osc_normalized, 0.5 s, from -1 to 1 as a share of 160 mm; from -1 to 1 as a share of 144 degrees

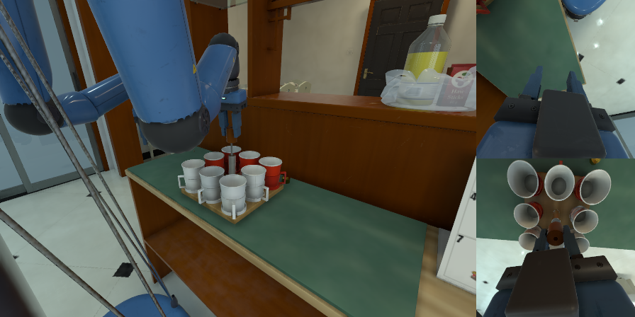R 448 0 220, 12 4 -99, 27 -96 -1, 31. L 345 302 157, 1 0 -100, -81 58 -1, 50. Base. Camera -4 -444 393, 68 63 -38, 67 -74 -2

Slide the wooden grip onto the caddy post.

[-0.019, 0.010, 0.000, 0.000, 0.000, 0.000, 0.52, 0.000, 0.000, 0.000, 0.000, 0.000, 0.000, -0.07, 0.000, 0.000, 0.000]
